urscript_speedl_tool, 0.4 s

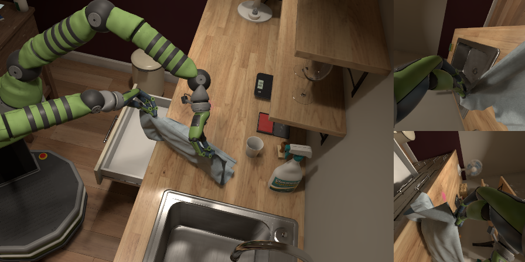R -68 1006 853, 73 67 -10, 27 -16 95, 0, tips 13 42 145, 23 46 145, 4 40 143. L 144 1006 698, 53 80 -28, 47 0 88, 0, tips 15 -33 146, 23 -45 144, 7 -42 145. Camera 2098, 8 79 61, 100 -10 0

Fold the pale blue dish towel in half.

speedl(in_tool([0.111, -0.151, 0.054, 0.27, 0.46, 0.21]), a=5) # right
rq_move(255) # right
set_thumb([-0.004, -0.036, 0.012]) # right
set_index([0.005, 0.019, 0.012]) # right
set_middle([0.002, 0.011, 0.009]) # right
speedl(in_tool([0.094, -0.136, 0.100, 0.02, 0.21, 0.04]), a=5) # left
rq_move(255) # left
set_thumb([0.000, 0.000, 0.000]) # left
set_index([0.000, 0.000, 0.000]) # left
set_middle([0.000, 0.000, 0.000]) # left
